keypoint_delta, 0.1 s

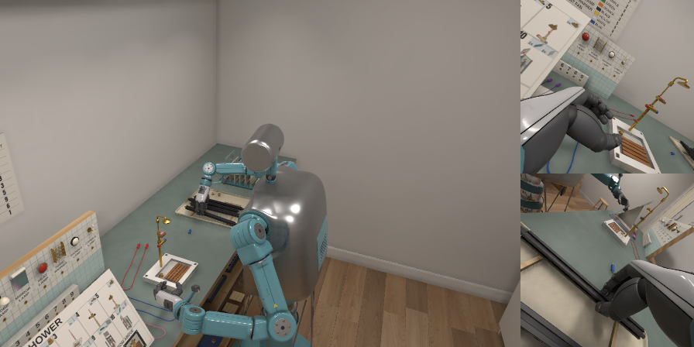R -234 1085 1649, 0 100 0, -34 0 -94, 10, tips 16 33 124, 21 59 125, 5 59 125. L -269 1014 1049, -4 26 96, 100 0 4, 31, tips 15 -23 125, 21 -70 125, 4 -70 125. Base. Camera 1125, 3 46 89, 100 -6 0

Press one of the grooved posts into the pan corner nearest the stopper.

R500485500497500490504500510t501515495i499491497m500494498 L500500500496500500505500500t500500500i500500500m500500500 B500500500
